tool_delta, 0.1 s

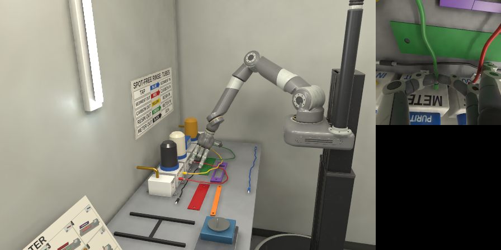R 41 738 1654, -37 92 9, -23 0 -97, 1, tips 0 -17 157, 30 108 171, 0 7 159, -30 104 173. Base. Camera 1570, -1 30 95, 100 3 0

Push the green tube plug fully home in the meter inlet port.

R500501497501500500499t500507496i500508494m500490492r500515489 B500500500
